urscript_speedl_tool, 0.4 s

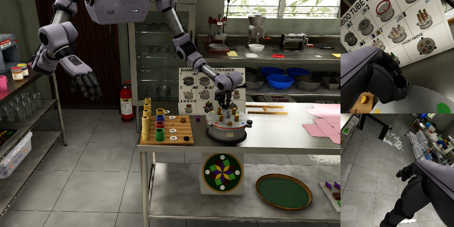R -308 392 1013, 0 100 0, 89 0 -45, 96, tips 15 -12 123, 26 105 124, 5 106 125, -16 106 122, -40 102 103. L 315 689 1573, 0 100 0, 30 0 -95, 33, tips 15 -23 125, 23 -71 125, 5 -71 126, -11 -40 66, -27 -38 60. Base. Camera 806, 0 43 90, 100 0 0

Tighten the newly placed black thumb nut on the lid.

speedl(in_tool([0.000, 0.000, 0.000, 0.00, 0.00, 0.00]), a=5) # right
rq_move(0) # right
set_thumb([0.000, 0.000, 0.000]) # right
set_index([0.000, 0.000, 0.000]) # right
set_middle([0.000, 0.000, 0.000]) # right
set_ring([0.000, 0.000, 0.000]) # right
set_little([0.000, 0.000, 0.000]) # right
speedl(in_tool([0.001, 0.000, 0.000, -0.01, 0.00, 1.23]), a=5) # left
rq_move(187) # left
set_thumb([0.000, -0.010, -0.002]) # left
set_index([-0.001, 0.007, 0.000]) # left
set_middle([0.000, 0.008, -0.002]) # left
set_ring([0.000, 0.000, 0.000]) # left
set_little([0.000, 0.000, 0.000]) # left
set_base([0.000, 0.000, 0.000])
